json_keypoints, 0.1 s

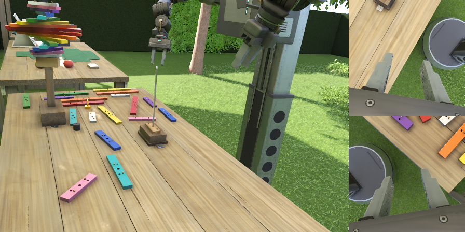R 384 -292 164, 19 38 -90, 89 -45 0, 42. L 332 424 304, 19 -37 -91, -89 -46 0, 42. Base. Camera 756 1106 427, -31 -88 -36, -95 30 9
{"right": {"points": [361.5, -338.0, 272.5, 357.0, -278.2, 164.1, 411.9, -306.0, 163.9]}, "left": {"points": [309.5, 468.8, 412.7, 305.0, 410.2, 303.6, 360.0, 438.4, 303.6]}, "base": [0.0, 0.0, 0.000]}

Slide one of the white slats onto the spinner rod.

{"right": {"points": [361.3, -337.4, 272.7, 356.9, -277.7, 164.3, 411.8, -305.5, 164.2]}, "left": {"points": [309.7, 469.1, 412.1, 305.2, 410.4, 303.1, 360.2, 438.7, 303.2]}, "base": [29.2, 1.6, 0.115]}
